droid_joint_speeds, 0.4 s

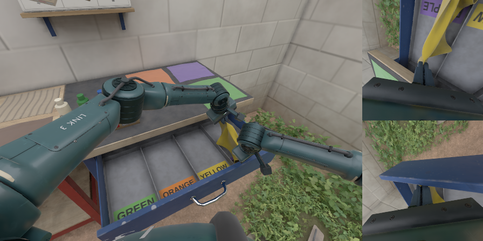R joints 71 29 -92 97 42 -85 30, 528 -142 793, 44 -23 -87, -57 67 -47, 3. L joints 85 1 -105 50 83 -47 98, 657 -36 831, 43 -24 -87, -57 67 -47, 2. Torso joints 347. Base. Head 14 41. Camera 111 21 1283, 73 19 -66, 25 -97 0

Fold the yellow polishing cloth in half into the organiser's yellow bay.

[-0.01, 0.10, -0.01, 0.14, -0.02, -0.02, 0.04, 0.95, 0.07, 0.00, -0.12, 0.14, 0.00, 0.03, 0.18, 0.99, -0.001, 0.000, 0.000, 0.000, 0.00, 0.00]
